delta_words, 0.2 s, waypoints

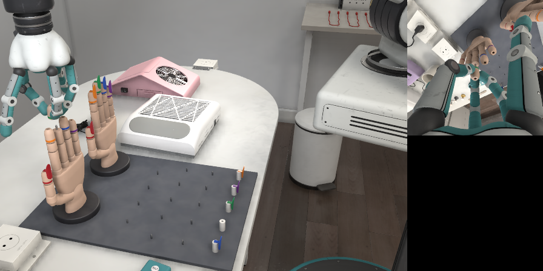R -284 344 699, 0 100 0, 96 0 -28, 10, tips 0 -14 145, 95 -31 143, 8 10 146, -8 10 146, -90 -29 145. Camera 598, 0 50 87, 100 1 0

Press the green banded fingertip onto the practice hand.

R right 4 down 12 near 2 open 1t500526480i505499497m482481481r517480481l500500500
